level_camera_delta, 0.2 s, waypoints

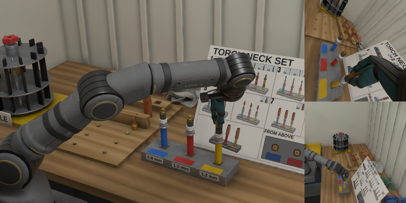R 140 638 1145, -1 100 0, -15 0 99, 11, tips 12 28 105, 18 51 106, 3 51 105. Base. Camera 792, -2 45 89, 100 5 0

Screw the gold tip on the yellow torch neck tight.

R499500501500556499489t501511497i500494498m500497499 B500500500
